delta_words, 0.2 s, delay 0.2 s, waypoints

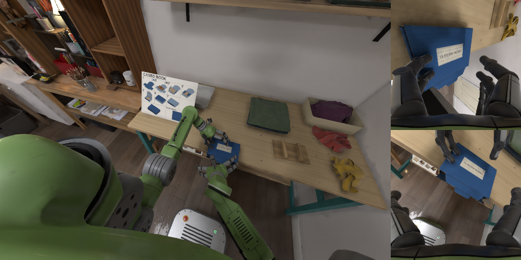R 113 658 276, 15 71 69, 94 -31 12, 126, tips 18 -101 127, 18 102 129, -18 101 129, -18 -102 129. L 141 653 401, 66 71 -24, 67 -71 -24, 90, tips 18 53 147, 18 -53 147, -18 -53 146, -18 53 147. Base. Camera 739, 0 79 61, 100 0 0

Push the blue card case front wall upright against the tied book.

R right 8 tipnear 2 ccw 3 tipright 1t500500500i500500500m500501499r500500500 L up 1 tipaway 0 open 1t500500500i500500500m500498501r500500500 B500500500
